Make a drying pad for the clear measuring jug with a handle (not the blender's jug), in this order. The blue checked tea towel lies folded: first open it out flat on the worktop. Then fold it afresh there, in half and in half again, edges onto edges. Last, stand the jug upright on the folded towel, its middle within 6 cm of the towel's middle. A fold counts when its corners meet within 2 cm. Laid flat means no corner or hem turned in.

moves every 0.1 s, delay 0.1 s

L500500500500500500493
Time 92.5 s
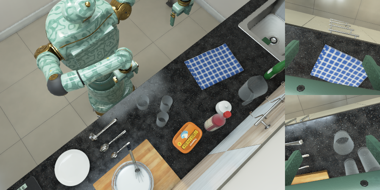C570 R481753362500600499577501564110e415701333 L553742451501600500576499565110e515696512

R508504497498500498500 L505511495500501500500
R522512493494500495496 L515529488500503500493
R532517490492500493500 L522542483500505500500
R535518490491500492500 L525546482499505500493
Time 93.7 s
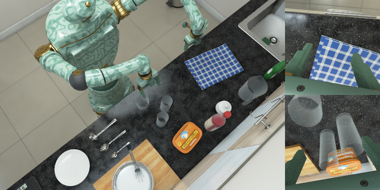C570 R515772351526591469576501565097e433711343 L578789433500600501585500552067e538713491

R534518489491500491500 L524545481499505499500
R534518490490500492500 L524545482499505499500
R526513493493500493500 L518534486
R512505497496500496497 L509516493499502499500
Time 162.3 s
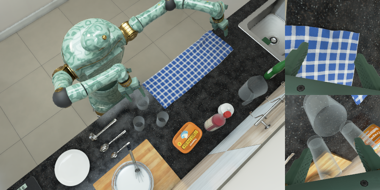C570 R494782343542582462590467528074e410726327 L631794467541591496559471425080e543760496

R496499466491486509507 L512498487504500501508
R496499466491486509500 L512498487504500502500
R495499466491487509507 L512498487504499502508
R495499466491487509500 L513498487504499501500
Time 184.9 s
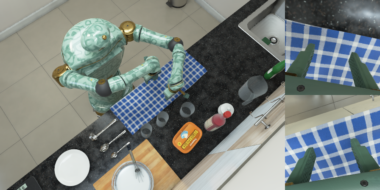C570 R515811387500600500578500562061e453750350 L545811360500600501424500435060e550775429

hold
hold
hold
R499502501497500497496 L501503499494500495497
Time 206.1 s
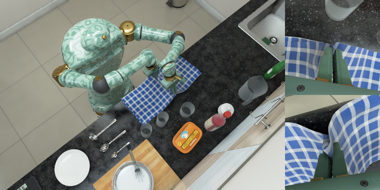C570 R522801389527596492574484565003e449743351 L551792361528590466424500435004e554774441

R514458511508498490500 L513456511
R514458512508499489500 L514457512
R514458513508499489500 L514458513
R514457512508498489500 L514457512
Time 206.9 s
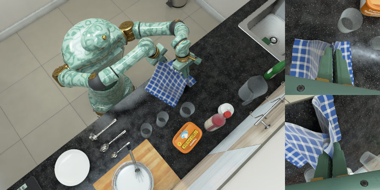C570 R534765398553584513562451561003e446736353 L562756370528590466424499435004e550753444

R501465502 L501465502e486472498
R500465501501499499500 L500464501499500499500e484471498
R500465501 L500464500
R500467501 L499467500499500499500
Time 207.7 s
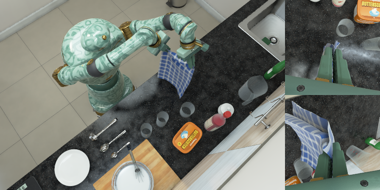C570 R535741399555582516560448560003e445730367 L563732371529589466424500436004e540734440

R499499501 L499499501
hold
hold
hold
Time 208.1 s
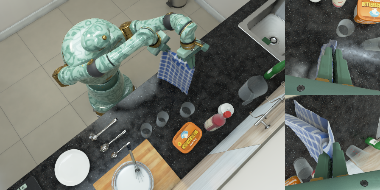C570 R535741399555582516560448560003e445730367 L563732372529589466424500435004e540735440

hold
hold
hold
hold
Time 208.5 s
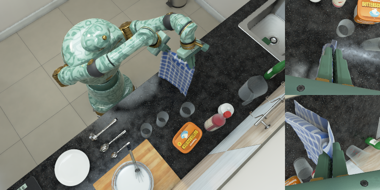C570 R535741399555582516560448560003e445730367 L563732371529589466424500435004e540735440

hold
hold
hold
hold
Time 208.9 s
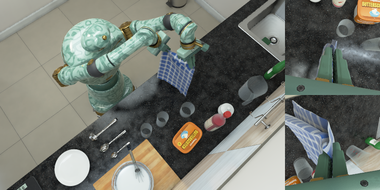C570 R535741399555582516560448560003e445730367 L563732371529589466424500435004e540735440

hold
hold
hold
hold
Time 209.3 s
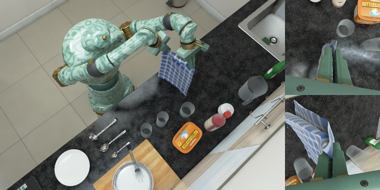C570 R535741399555582516560448560003e445730367 L563732371529589466424500435004e540735440

hold
hold
hold
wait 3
R491506492 L491509492
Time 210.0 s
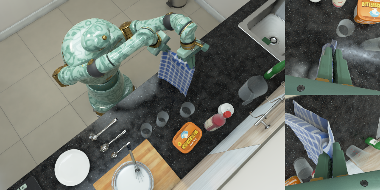C570 R535741399555582516560448560003e445730367 L563732371529589466424500435004e540735440

R482513484 L482519484
R477519479500500499500 L476525479500500499500
R477522480 L476527480501500498500
R477525483499501500500 L476528483501499497500
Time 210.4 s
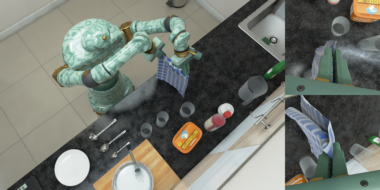C570 R528748393556581515560447560003e440729353 L556740365530589466424501435004e541738439

R477527484498501500500 L476530483501499497500
R477528483498501499500 L475531482501499497500
R478527483498500499500 L476531481501500497500
R478528483498500499500 L476531481502500497500
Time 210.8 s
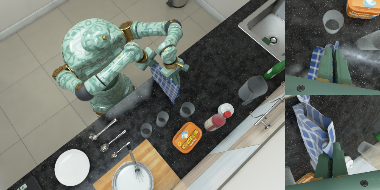C570 R519759386558581513560447561003e433732337 L547753357535588468425506434004e543742435

R479528484498501499500 L476531482502499498500
R479528483498501499500 L475531482501499497500
R478527483 L476530482501499497500
R478528483498500500500 L476530482501500497500
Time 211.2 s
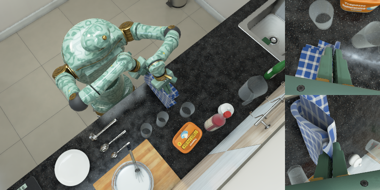C570 R511771378559580510559448562003e426737326 L537767349539587470426510433004e542745428

R478528483498501499500e483514480 L476531482501500497500
R479528484498501499500e483516480 L476531482501499497500
R479528484498501499500 L476531482501499497500
R478528483498501499500 L476530482501499497500
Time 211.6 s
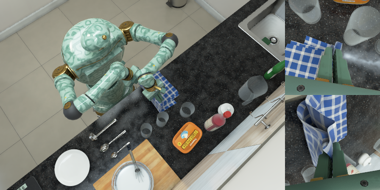C570 R502783371561579508559449562003e418743317 L527780340544586472428515433004e538749418

R478528483498501499500 L476531482501500497500
R478528483498500499500 L476530482501500497500
R479528483498500499500 L476531482501499497500
R479528483498501499500 L476531481501499497500
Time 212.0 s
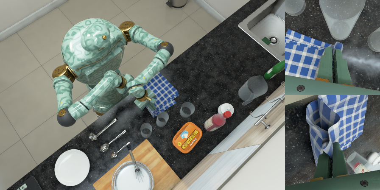C570 R493796364562578505558449563003e409749310 L517793332548584475429520432004e532753407

R479528483498501499500 L476530481501500497500
R479528484498501499500 L476530482501500497500
R478528484498501499500 L476530482501499496500
R478526484 L476528482501499497500
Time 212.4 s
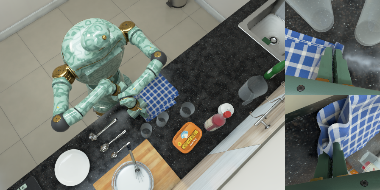C570 R484808356563577502558450564003e400757305 L508806324552583477431525432004e523759396

R479523483499500499500 L477525482501500497500
R480515485499500499500 L479517484
R483508488 L482509488
R489503493 L489502493
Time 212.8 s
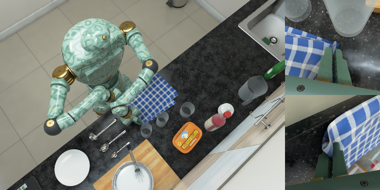C570 R476816349565576501558450564003e388764302 L499815317555581479432528432004e512766388

hold
hold
hold
hold
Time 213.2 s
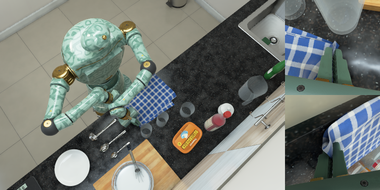C570 R474817348564576501558450564003e384765301 L497816315555581479432528432004e509767386

hold
hold
R500499501
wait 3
R495499497501500502500 L494499496
R490499493503499503500 L489499492
R488499491504499503500 L485499490
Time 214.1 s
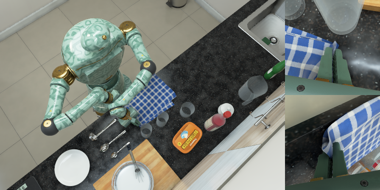C570 R473816348564577501559451564003e383765301 L496816315555581478432528432004e508767386

R488500491504499503500 L486500490
R489500492503498504500 L487500491
R489499492503498503500 L487499492
R493499495502499502500 L491499495
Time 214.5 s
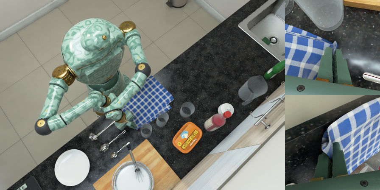C570 R469816344560580507560450563003e375766302 L491816311555581479432528432004e500768383

hold
hold
hold
hold
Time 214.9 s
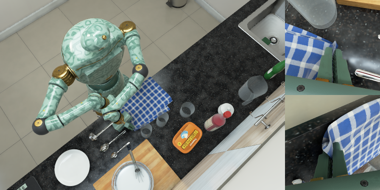C570 R467816343558581509560450562003e372766302 L489816309555581479432528432004e497769382

L499498499500500500511
L499497499500500500526
L498496499
L498492500
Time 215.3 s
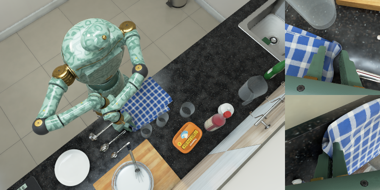C570 R467816343558581509560450562003e372766302 L488815309555581479432528432030e497769382

L499477507499500500500
L503463515498500501500
L518470525497501502500
L534486532496502503503
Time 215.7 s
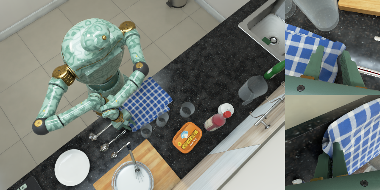C570 R467816342558581509560450562003e372766302 L488807311554581477432526432030e500763383

L543498535496502504500
L544500535496501504500
R499499501 L543501535496501504500
L543501535496501504503
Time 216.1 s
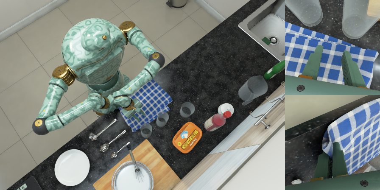C570 R467816343558581509560450562003e372766302 L503803325549582470429518432033e523760396

L543502534496502504500
L544501534496502504500
L543501534495502504500
L542501534495501504504e532522554
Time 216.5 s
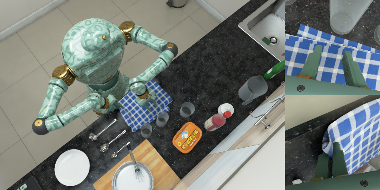C570 R467816343558581509560450562003e372766302 L521804339544582463426510434036e542764416

Re499497500 L543502534495501503500
L540501532496501503500
L525500521498501502500
L509500508
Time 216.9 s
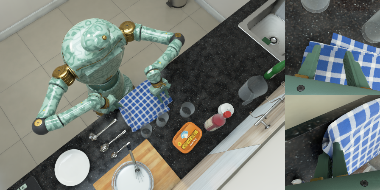C570 R467816343558581509560450562003e372765302 L539805353539581456424501435040e553773439

hold
hold
hold
L482501486501500500500
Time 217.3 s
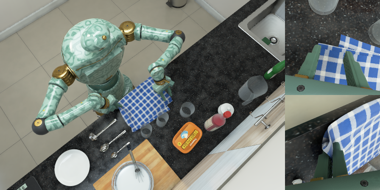C570 R467816343558581509560450562003e372765302 L541805355538581456424500435040e554774442

L465503471502500501503
L456503463503500501500
L457503464503499501500
L457503465503500502500
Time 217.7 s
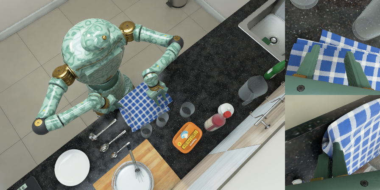C570 R467816342558581509560450562003e372765302 L530806345537583458424501435043e550771427

L457503465503500502503
L457503465503500501500
L457503465502500501500
L457503465502500502500
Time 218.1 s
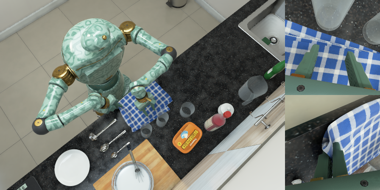C570 R467816343558581509560450562003e372765302 L512807330536586462424503435046e537768407

L457503464502500502504
L456503464502500501500
L459503467502500501500
L474502479
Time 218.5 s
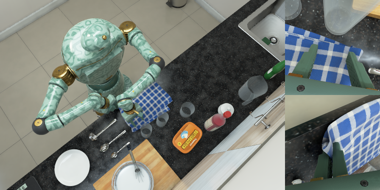C570 R467816343558581509560450562003e372765302 L495809314534588466425504434050e518768391

hold
hold
L500499501
hold
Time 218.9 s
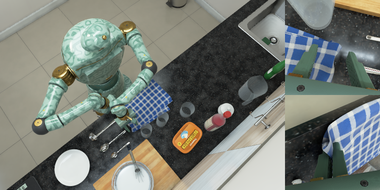C570 R467816343558581509560450562003e372765302 L488810309534588467425504434050e510768387

L500502500
L502509501499501502500
L504515501498501502500
L504517501498501502500
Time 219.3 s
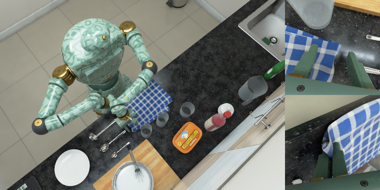C570 R467816343558581509560450562003e372765302 L488811309533588466424503435050e511770387

L503514501499500502487
L502507501499500501500
L501501500499500500483
hold
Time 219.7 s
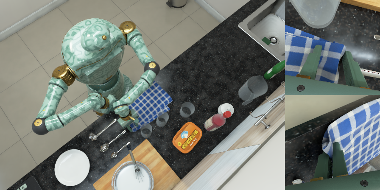C570 R467816343558581509560450562003e372765302 L490817309530588464424500435037e514774388

L500498500500500500490
L501498500500500500490
L501498499500500500492
L501499499500500500492
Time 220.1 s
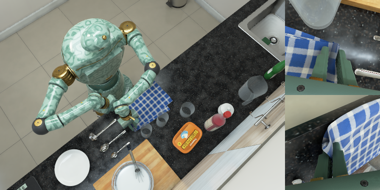C570 R467816343558581509560450562003e372765302 L490817309531588464424500435015e514774388

L500500500
L499500501
L499496502
L500488502
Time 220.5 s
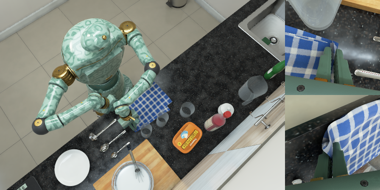C570 R467816343558581509560450562003e372765302 L490817309530588464424500435007e514774388

L501485502
L501490501
hold
hold
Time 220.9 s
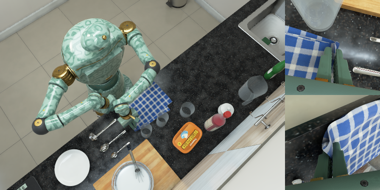C570 R467816343558581509560450562003e372765302 L491812309530588464424500435006e515771388

hold
R508483507 L510483509
R517467514 L520466518
R522460518500500500500 L526458523
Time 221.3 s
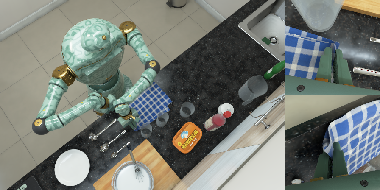C570 R468814343558581509560450562003e374764302 L492810310530588464424500435006e516770389

R522460518 L525459522
R521460517 L524459521
R521460518501499499500 L525459522
R522461520502499499500 L527459523
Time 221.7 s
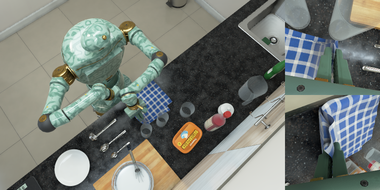C570 R477797350558581509561450562003e386753304 L502793319530588464424499435006e525760398

R523460520e525475513 L527459522
R524460520502499499500 L526460522
R524460521503499499500 L526460523
R525460522503499499500 L526460523
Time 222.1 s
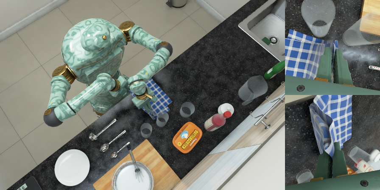C570 R487781359558581511560449562003e397743310 L513776328530588464424499435006e531751407

R525461521503499499500 L527461522
R524461521503499499500 L526461522
R524461521503499499500 L526461522
R524461522502499499500 L526461522
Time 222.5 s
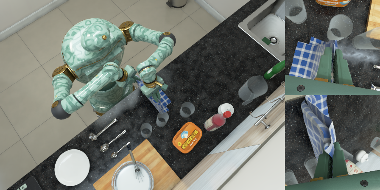C570 R497765367558580515559446560004e408735317 L524760338530588464424499435006e535743417

R526462523502499499500 L528462523
R528466524502500499500 L529467525500500499500
R529472525502500499500 L531473526
R529480525 L531480526
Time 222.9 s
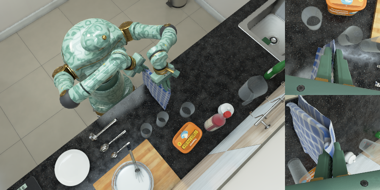C570 R508749377558580518558444559003e419728329 L536745348530588464424499436006e535737425

R529487525501500499500 L530486525
R530492525 L529492525
R530495526 L530495525
R531497526 L530497526
